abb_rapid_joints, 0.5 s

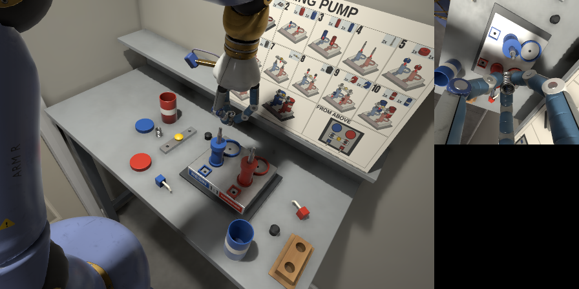R joints -3 15 -11 93 3 72 1, 496 -47 230, 0 0 -100, 98 -17 0, 15, tips 0 -14 146, 14 8 146, -14 8 146. Torso joints 530. Base. Camera 105 -231 589, 61 32 -73, 54 -84 8
MoveAbsJ [-2.7,14.8,-11.0,93.4,3.2,72.1,1.2], vmax, fine, tool0;
g_MoveTo 14.5;
Set_thumb [0.0,-13.7,146.3];
Set_index [13.7,7.9,146.2];
Set_middle [-14.1,7.9,146.2];
Set_torso [529.6];
Set_base [0.0,0.0,0.0];

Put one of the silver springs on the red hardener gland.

MoveAbsJ [4.2,16.4,-13.7,93.3,4.1,70.7,-8.6], vmax, fine, tool0;
g_MoveTo 0.5;
Set_thumb [0.0,-5.8,142.5];
Set_index [3.1,2.0,140.2];
Set_middle [-3.9,1.9,140.6];
